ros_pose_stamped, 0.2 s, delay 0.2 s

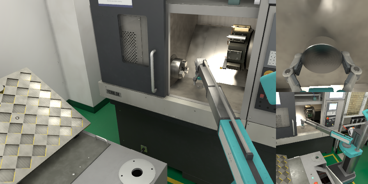R 579 -949 80, -1 -1 -100, 100 -1 -1, 63. Camera 58 664 1002, 49 -72 -50, -84 -53 -6
pose: {position: {x: 0.5789, y: -0.9492, z: 0.0801}, orientation: {x: 0.710, y: 0.704, z: -0.005, w: 0.000}}
gripper: {position: 0.0632}

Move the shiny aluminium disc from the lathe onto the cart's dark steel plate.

pose: {position: {x: 0.5790, y: -0.9495, z: 0.0888}, orientation: {x: 0.710, y: 0.704, z: -0.005, w: 0.000}}
gripper: {position: 0.0528}
